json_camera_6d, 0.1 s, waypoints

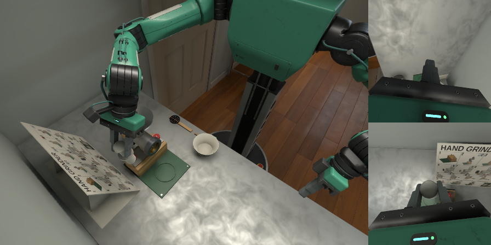R -180 78 597, -18 86 48, -90 -34 27, 35. L 354 206 615, -44 69 58, -55 30 -78, 0. Base. Camera 864, 2 -63 -77
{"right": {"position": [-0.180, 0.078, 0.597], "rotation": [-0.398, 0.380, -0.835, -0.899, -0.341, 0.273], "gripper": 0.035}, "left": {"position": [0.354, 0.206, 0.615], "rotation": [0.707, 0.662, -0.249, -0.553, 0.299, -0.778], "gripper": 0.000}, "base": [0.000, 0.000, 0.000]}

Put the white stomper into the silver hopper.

{"right": {"position": [-0.179, -0.030, 0.608], "rotation": [0.126, 0.340, -0.932, -0.988, 0.129, -0.087], "gripper": 0.025}, "left": {"position": [0.354, 0.205, 0.615], "rotation": [0.707, 0.661, -0.249, -0.553, 0.299, -0.778], "gripper": 0.000}, "base": [0.000, 0.000, 0.000]}
